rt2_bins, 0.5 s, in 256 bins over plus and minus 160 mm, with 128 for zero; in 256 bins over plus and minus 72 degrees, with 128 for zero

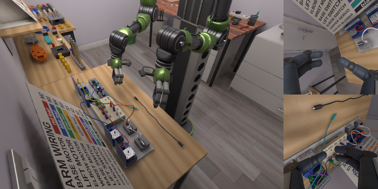R 422 -14 915, 35 55 -76, 9 79 61, 18, tips 0 -18 129, 12 17 130, -12 17 130. L 444 333 1067, 57 55 -61, -29 -56 -77, 37, tips 0 27 129, 12 -26 131, -12 -27 130. Base. Camera 721 608 1502, -43 -57 -70, -81 59 2

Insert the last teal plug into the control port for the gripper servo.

0 112 177 108 136 180 109 219 128 128 128 128 128 128 128 128 128 128 128 128 128 128 128 181 128 128 128 128 128 128 128 128 128 128 128 128
